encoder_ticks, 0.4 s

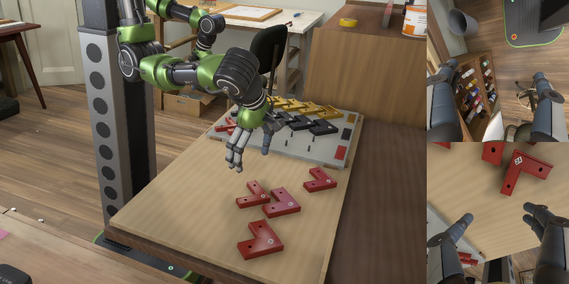R joints 23 6 100 41 -102 100, 492 -314 968, 0 0 -100, -38 -93 0, 87, tips 0 -53 145, 12 51 147, -12 52 147. L joints -11 -51 133 1 -106 -3, 136 202 917, 26 -10 -96, -94 22 -27, 126, tips 0 75 145, 12 -74 147, -12 -74 147. Torso joints 762. Base. Camera 713 -1052 1420, -35 81 -48, 91 41 3
2305,2116,3182,2519,885,3185,87,0,-53,145,12,51,147,-12,52,147,1923,1468,3557,2056,843,2013,126,0,75,145,12,-74,147,-12,-74,147,762,0,0,2048

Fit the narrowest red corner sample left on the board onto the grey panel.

2379,2229,3012,2510,878,3085,87,0,-53,145,12,51,147,-12,52,147,1924,1468,3557,2056,843,2012,126,0,75,145,12,-74,147,-12,-74,147,762,0,0,2048
